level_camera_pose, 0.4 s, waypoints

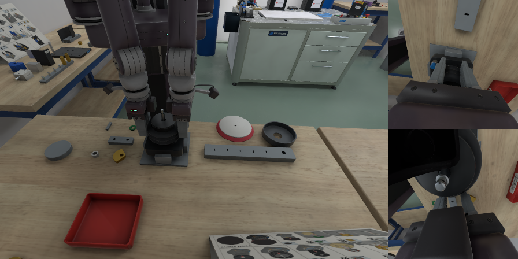R -156 401 437, -1 100 1, -4 0 -100, 35. L -27 399 430, 1 100 0, -6 0 -100, 36. Base. Camera 499, 1 68 73, 100 -2 0
R461600359499600501496500400035 L493600357501600500494500400036 B500500500

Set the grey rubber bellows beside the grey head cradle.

R462600359500600500496500400036 L493599357500600500494500400036
